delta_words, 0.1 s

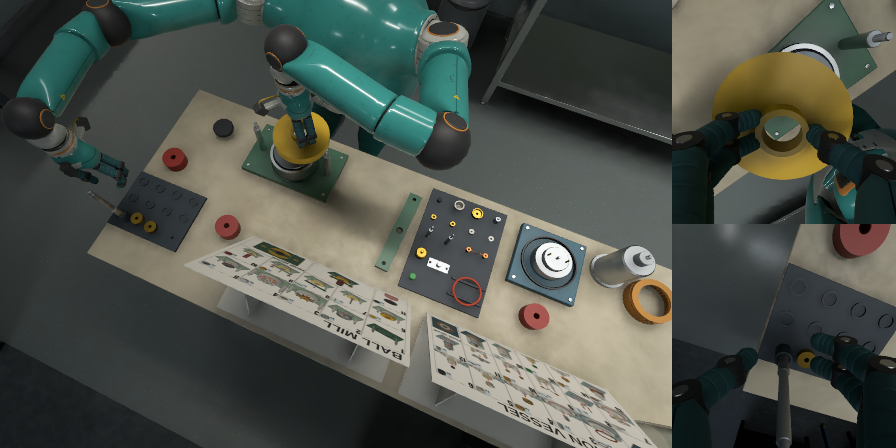R -532 793 397, 1 100 0, 100 -1 0, 45, tips 0 -32 146, 12 31 147, -12 31 147. L -80 728 487, 1 100 0, -40 1 92, 36, tips 0 27 145, 12 -26 146, -12 -27 146. Base. Camera 917, 0 94 34, 100 0 0

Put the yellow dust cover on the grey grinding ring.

R up 2 tipaway 0 open 1t500500500i500499500m500500500 L left 24 down 12 away 12 cw 2 close 15t500477491i500519494m500519494 B500500500
